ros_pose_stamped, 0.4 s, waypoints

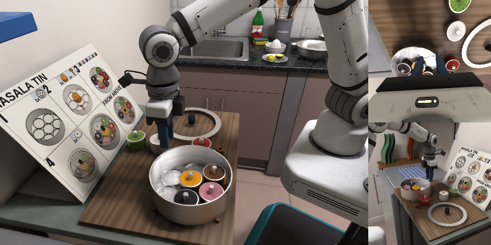R 396 447 127, 0 1 -100, 41 -91 -1, 31. Camera 72 793 490, 51 -65 -56, -80 -60 -3
pose: {position: {x: 0.3963, y: 0.4473, z: 0.1266}, orientation: {x: -0.977, y: -0.211, z: 0.001, w: 0.003}}
gripper: {position: 0.0310}

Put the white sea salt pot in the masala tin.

pose: {position: {x: 0.4665, y: 0.3985, z: 0.1172}, orientation: {x: -0.977, y: -0.211, z: 0.002, w: -0.002}}
gripper: {position: 0.0340}
